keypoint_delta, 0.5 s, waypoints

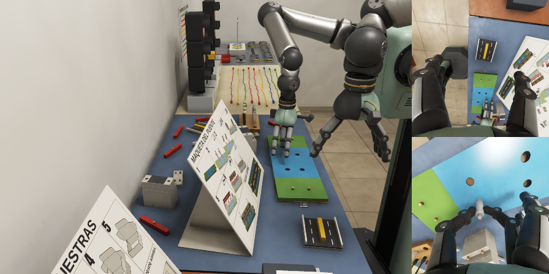R 273 575 1137, 0 100 -2, -39 -2 -92, 10, tips 0 -16 144, 23 78 145, 0 12 146, -23 78 145. L 312 371 689, 0 100 0, -100 0 6, 126, tips 0 76 145, 23 -74 147, 0 -74 147, -23 -74 147. Base. Camera 636, -1 43 90, 100 3 0

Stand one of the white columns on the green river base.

R500505500497500491505501509t500511496i500500500m500483492r500500500 L500500500 B500500500
